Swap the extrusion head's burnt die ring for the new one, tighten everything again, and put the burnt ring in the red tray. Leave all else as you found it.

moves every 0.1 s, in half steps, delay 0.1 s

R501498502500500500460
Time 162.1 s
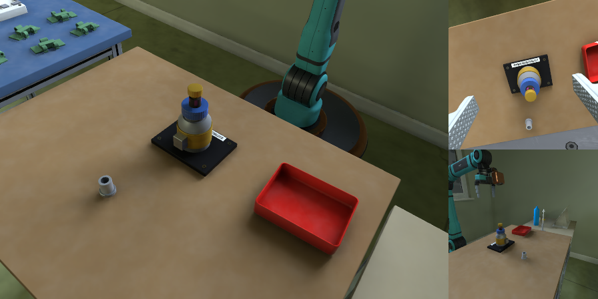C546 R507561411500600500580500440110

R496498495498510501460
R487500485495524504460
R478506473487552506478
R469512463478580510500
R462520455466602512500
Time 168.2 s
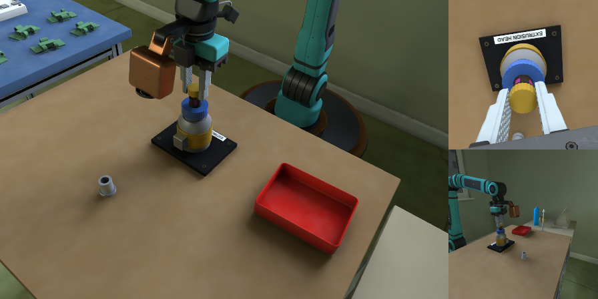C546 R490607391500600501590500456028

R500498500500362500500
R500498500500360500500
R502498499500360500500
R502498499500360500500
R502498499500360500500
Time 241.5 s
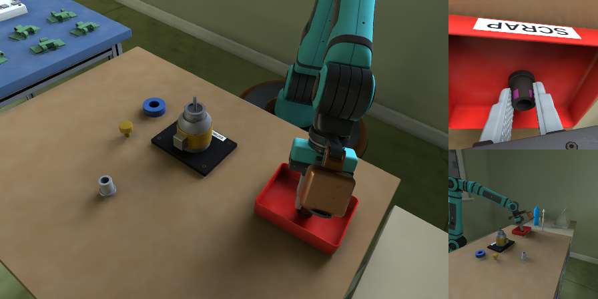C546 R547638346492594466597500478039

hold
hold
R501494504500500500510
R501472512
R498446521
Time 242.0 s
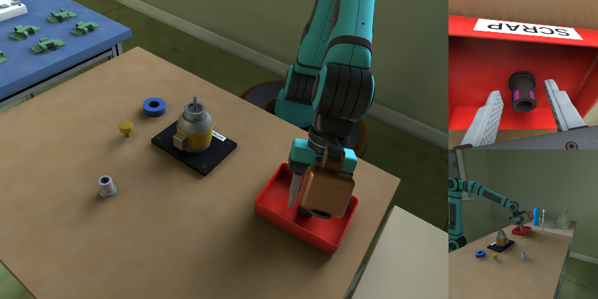C546 R547638347492594466597500478050

R461428530498506501500
R418424534500514500500
R370438533500522500500
R342452528500526500500
R329466526498528501500
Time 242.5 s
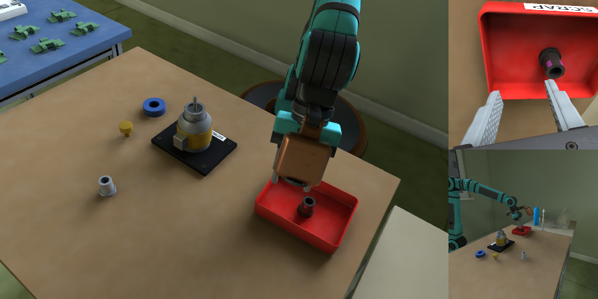C546 R534626352490594467596500470050

R323476521499528502500
R323484519499528502500
R322488517499526502500
R321492516499526502500
R323496515499524502500
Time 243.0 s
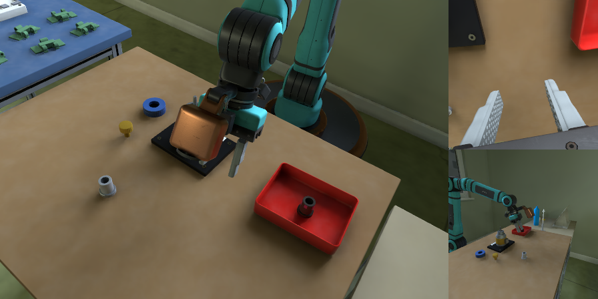C546 R496622356483593468588499452050

R323502515499524502500
R325508514499522502500
R335512514501520502500
R353518509501518502500
R383524504501514502500
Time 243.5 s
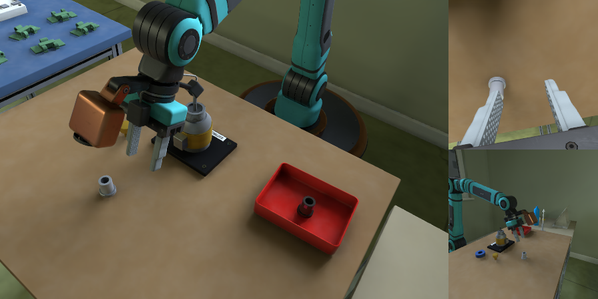C546 R465623358479593470580499440050

R414526497499510504500
R449520496
R477512498
hold
hold
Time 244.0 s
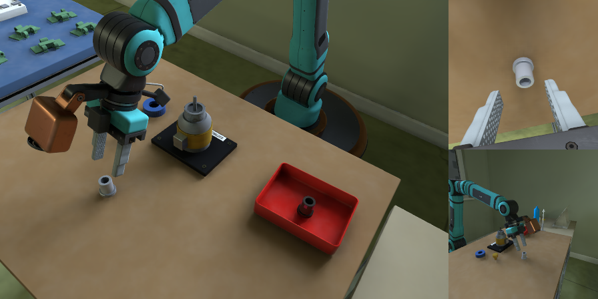C546 R450627358476593471577500436050

R502498499500500500500
hold
R499508496500500500496
R498526492
R494544487
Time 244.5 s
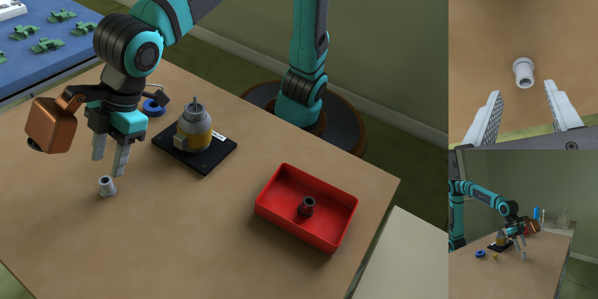C546 R450629357476593472577500436046

R491552484
R490548486
R493534490
R496520493
R497512497
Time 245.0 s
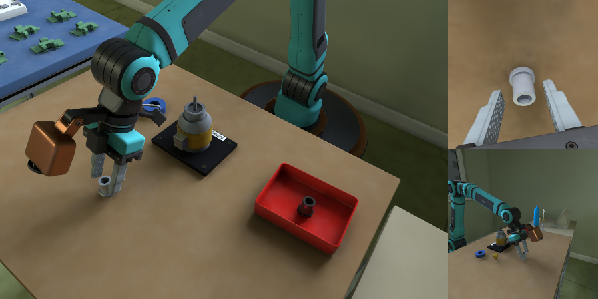C546 R449637355476593472577500436046

R499508498
hold
R500500500
hold
R500496500500500500460
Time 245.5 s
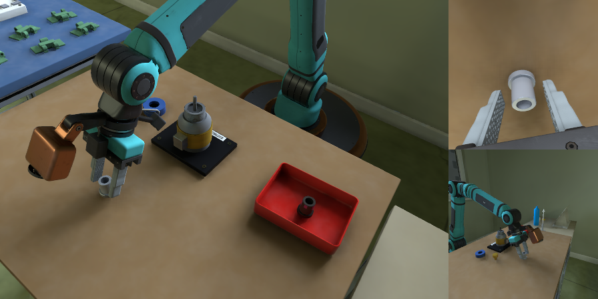C546 R448639354476593472577500436046

R501496502500500500460
R502496501500500500464
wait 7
R502496499
hold
hold
R502470501
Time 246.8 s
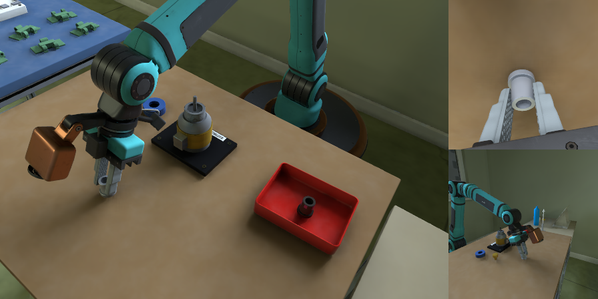C546 R448639354476593472577500436024

R505440505
R512400511
R523374523
R544360539
R566358558500498500500
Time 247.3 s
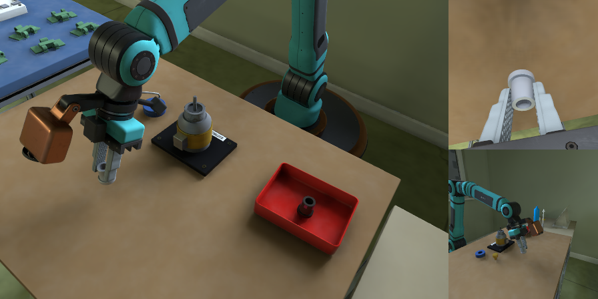C546 R450624356476593472577500436024

R588372575
R602390589500496500500
R613414599
R616436602500496500500
R611458599501496498500
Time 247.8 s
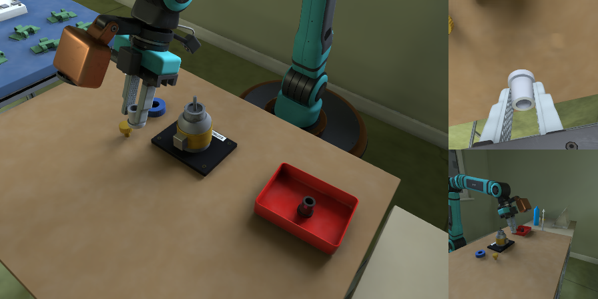C546 R466603370476593471578500437024

R601478592501494498500
R586498577
R569512561
R547522541500498500500
R528526525
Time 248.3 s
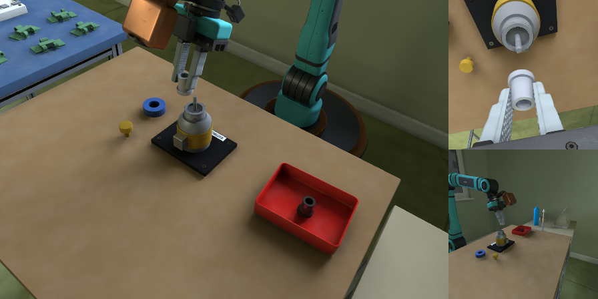C546 R486598387478593470579500439024

R514522513
hold
hold
hold
hold
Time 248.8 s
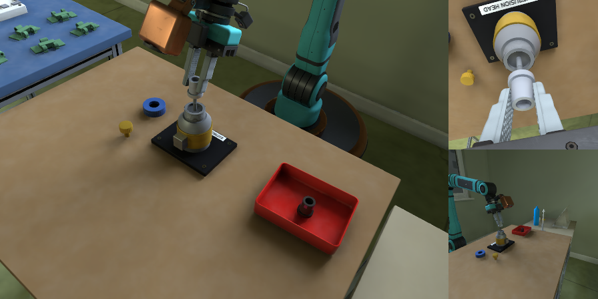C546 R489603390478593470580500440024

R501498502
R500504500
R500508500
R501510502
R501510502
R501510502
R501510502
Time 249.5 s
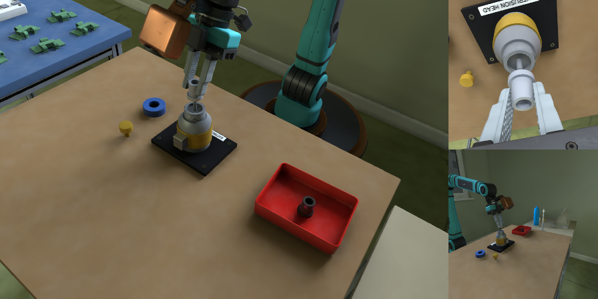C546 R489604390478593470580500440024

R501512502
R502512501
R502510501
R502510501
R501510502
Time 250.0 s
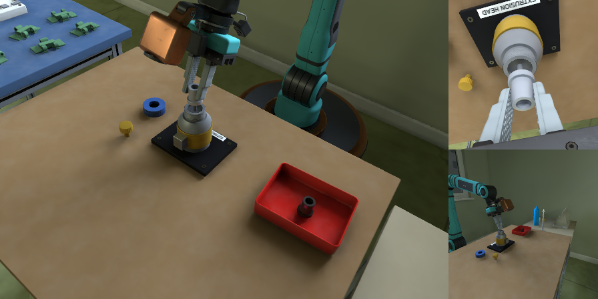C546 R489607390478593470580500440024

R501510502
R501510502
R501510502
R501512502
R502512501
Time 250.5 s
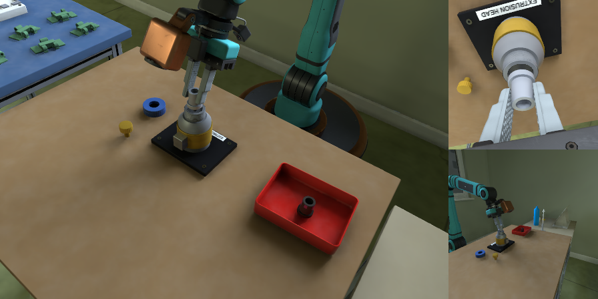C546 R489610390478593470580500440024

R502512501
R502510501
R501510502
R501508502
hold
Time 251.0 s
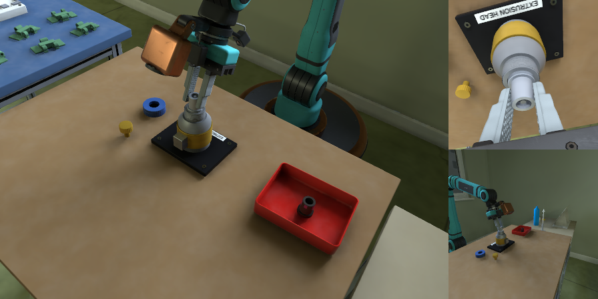C546 R489613390478593470580500440024

hold
R501498502
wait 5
R502498501500500500514
R502498501500500500513
hold
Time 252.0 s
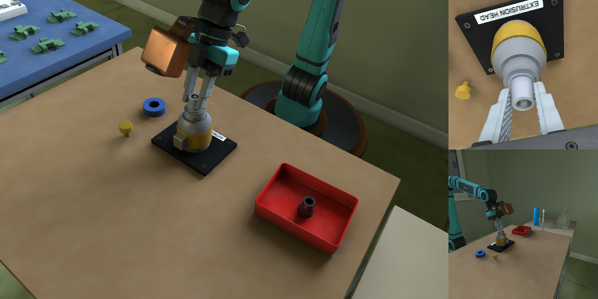C546 R489613390478593470580500440036

hold
R501494502500500500540
R507472509500500500540
R507448523500502500540
R481438551500508500500
R444446580500516500500
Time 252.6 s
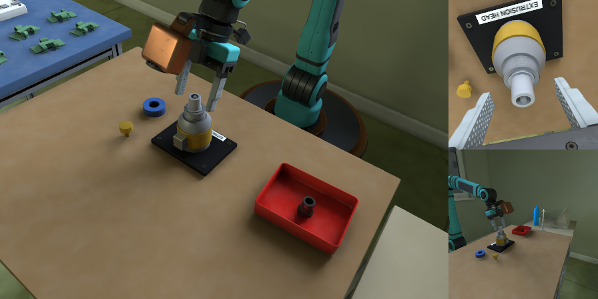C546 R490609391478593471580500439078

R406482600500524500500
R385520606500528500500
R383564600502528499500
R394594588505526496500
R423618572520520482500
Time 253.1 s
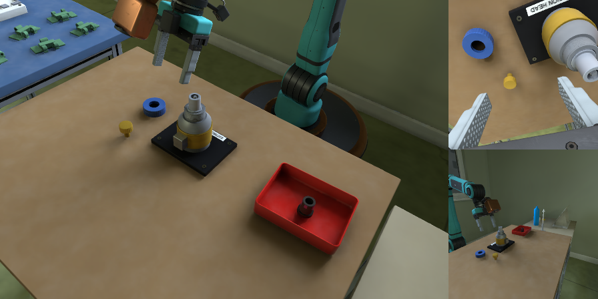C546 R473608408474593474570499429078

R452624557534514465500
R478614540539508456500
R493594527537504456500
R501558516527502470500
hold
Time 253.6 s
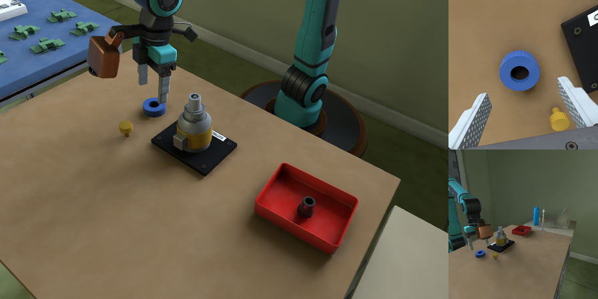C546 R463632420495600496563499422078

R505508503
R504500501
hold
hold
hold
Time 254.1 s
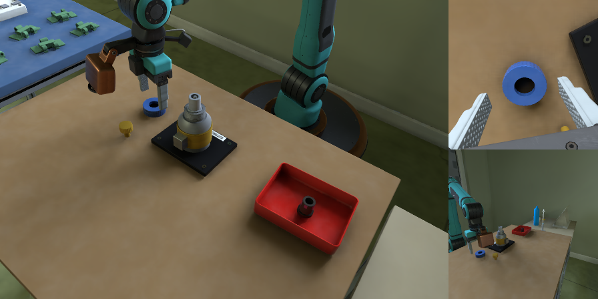C546 R463634420500600500563500422078

hold
R502498499
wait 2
R502518499
R502536499
R502542499
R502536499
R502522499500500500500
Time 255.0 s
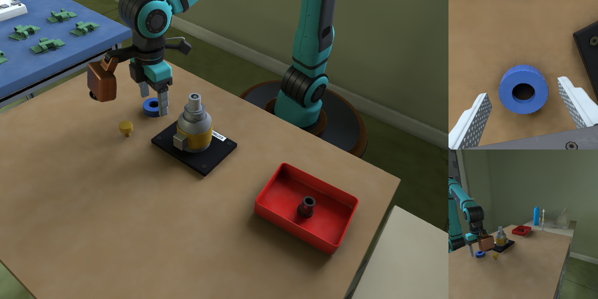C546 R463639420500600500563500422078

R502514499
hold
hold
hold
R502498501500500500460
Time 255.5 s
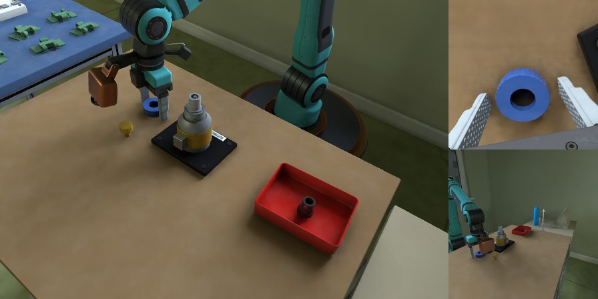C546 R463642420500600500563500422078

R502498501500500500460
R502498501500500500460
R502498501500500500460
R502498499500500500490
R502498499500500500490
R502498499500500500490
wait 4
R502482501500496500500
R502464501500488500500
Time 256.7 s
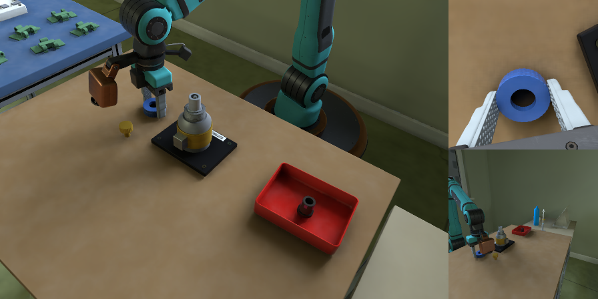C546 R463642420500600500562500422055

R502442499497462505500
R501424498494434510500
R505408488491406519500
R511394480489390526500
R518388470490380532500
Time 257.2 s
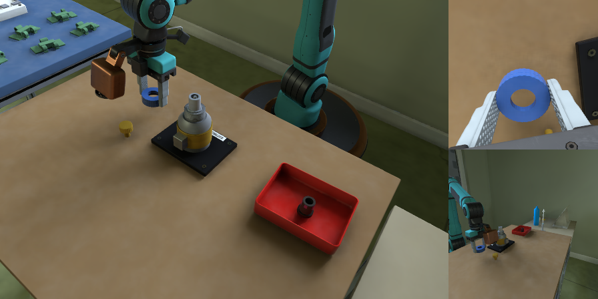C546 R463632419496600498583502444055

R528388461493376533500
R538394450501372531500
R550404442508370527500
R559414437515368523500
R566428433519366517500
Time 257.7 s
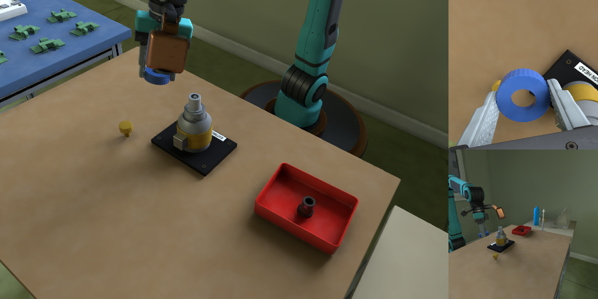C546 R469611411483597485594521527055

R571444434526366509500
R571460434530366502500
R570478439534366495500
R566494446535368490500
R554512457530370489500
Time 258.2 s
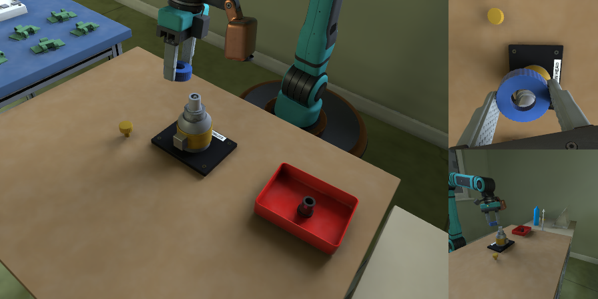C546 R482600397489599488531515594055

R543526467524374489500
R526534480514384492500
R514536490507400496500
R506530498502430499500
R502524501500458500500
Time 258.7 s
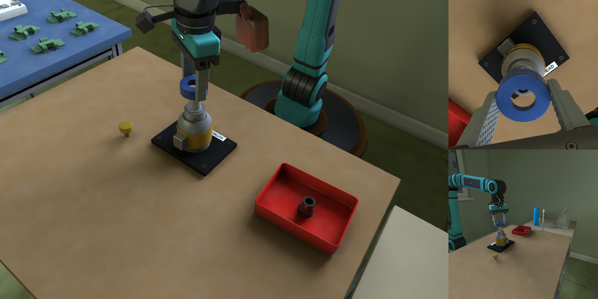C546 R490606391500600500445500583055

R502514501
hold
hold
hold
R501498502
R501502502
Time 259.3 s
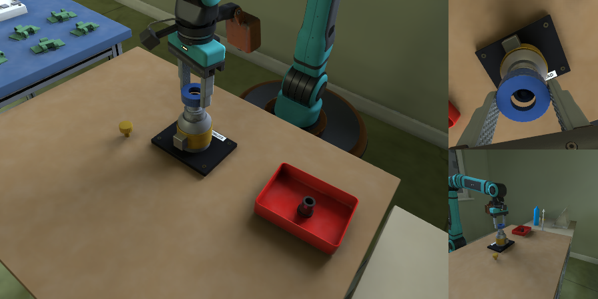C546 R490609391500600500435500576055

R499506504
R501508504
R501510504
R501510502
R501510502
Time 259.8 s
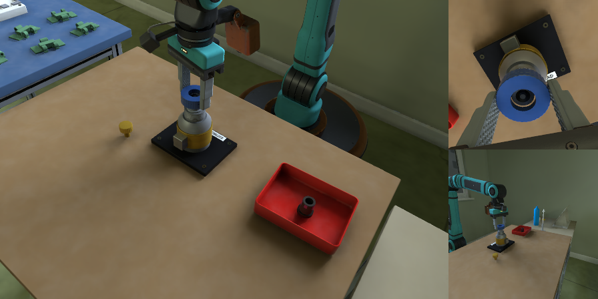C546 R490611391500600500435500576055

R501510502
R501510502
R502512501
R502512501
R502512501
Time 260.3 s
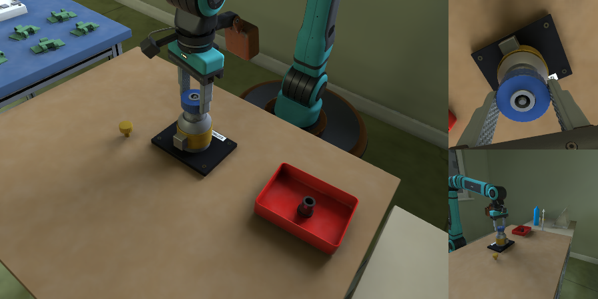C546 R490613391500600500435500576055

R501510502
R501506502
hold
R501496502
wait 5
R501498502500542500500
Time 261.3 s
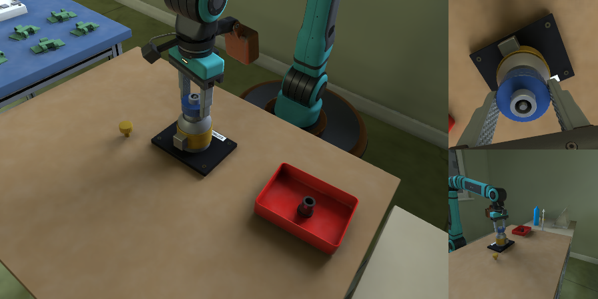C546 R490615391500600500435500576055

R501500502500586500500
R501500502500622500500
R501500502500634500500
R501500502500638500500
R501500502500640500500
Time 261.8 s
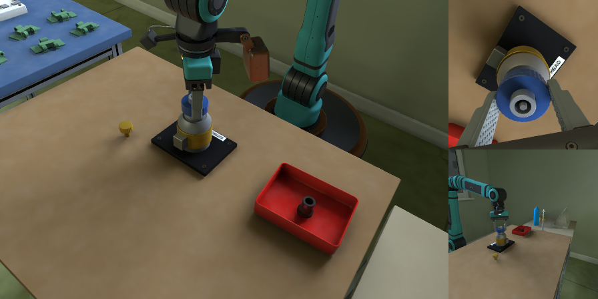C546 R490615391500600500493500600055

R501500502500640500500
R500500500500640500500
R501502502500640500500
R501502502500638500500
R501502502500638500500
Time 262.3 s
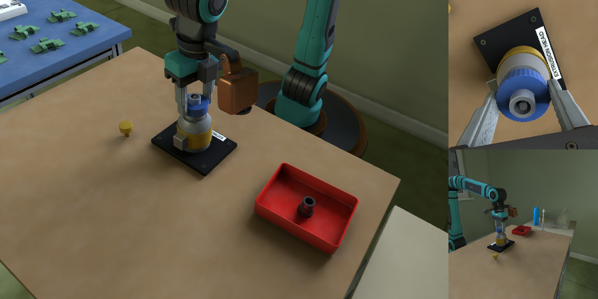C546 R490615391500600500579500561055

R501502502500638500500
R501502502500640500500
R501502502500640500500
R501502502500640500500
R499502502500640500500
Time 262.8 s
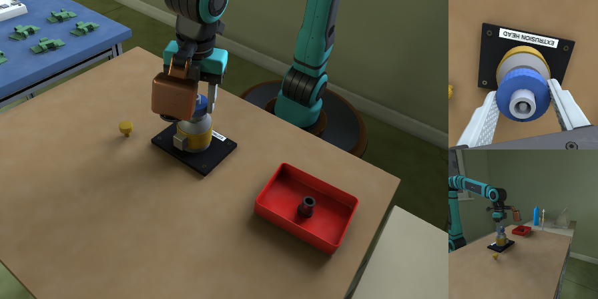C546 R490615391500600500591500460055

R499502502500640500500
R501502502500640500500
R501502502500638500500
R501502502500638500500
R501502502500638500500
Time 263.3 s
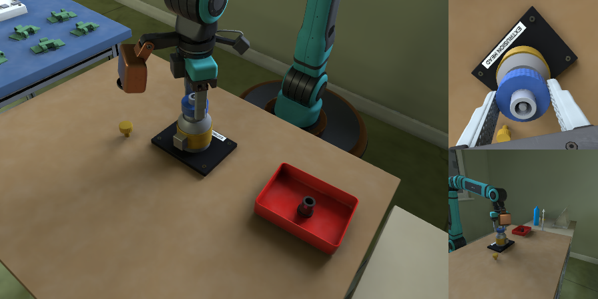C546 R490615391500600500527500404055

R499502502500640500500
R499502502500640500500
R499502502500640500500
R499502502500640500500
R501502502500640500500
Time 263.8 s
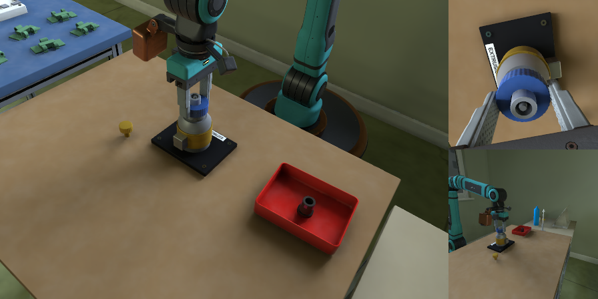C546 R490616391500600500428500430055

R501502502500640500500
R501502502500638500500
R501502502500638500500
R501502502500632500500
R501502502500596500500
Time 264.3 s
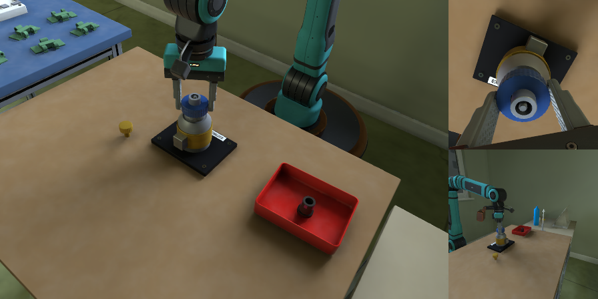C546 R490616391500600500401500510055

R501502502500554500500
hold
hold
hold
hold
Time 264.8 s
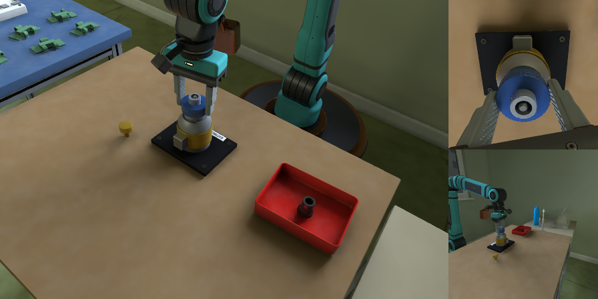C546 R490616391500600500409500542055

R501496502
hold
hold
hold
R501496502500500500500
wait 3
R501500502500454500514
R501502502500410500508
R500502500500372500500
R500500500501360502500
R500498500501356502500
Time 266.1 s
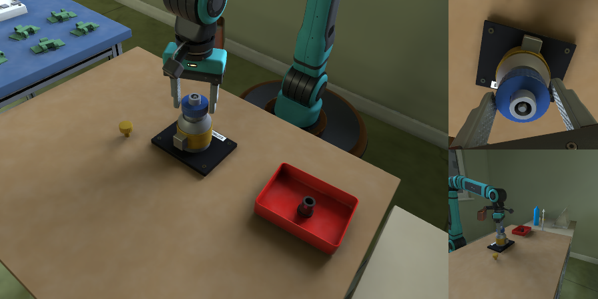C546 R490616391501600500400501506063

R502498501500354500500
R502498501500354500500
R502498501500354500500
R501496502498354501500
R501496502498356501500
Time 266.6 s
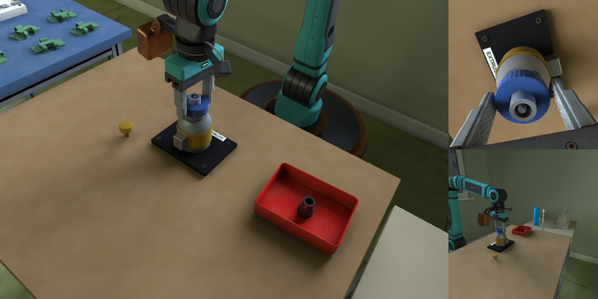C546 R490616391500600501442501418063

R501498502498356501500
R502498501500356500500
R502498501500354500500
R501496502500354500500
R501496502500354500500
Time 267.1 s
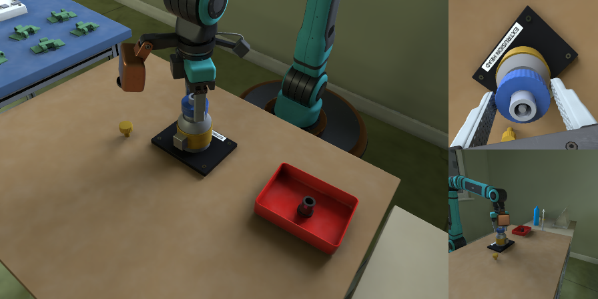C546 R490616391500600501539501408063

R501496502500356500500
R501498502499356498500
R501498502499356498500
R501498502499354498500
R501498502500354500500
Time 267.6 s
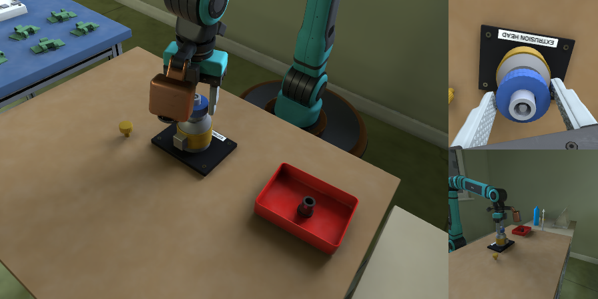C546 R490616391500600501599500485063

R502498501500354500500
R501498502500356500500
R501498502499356498500
R501496502499356498500
R501498502499354498500
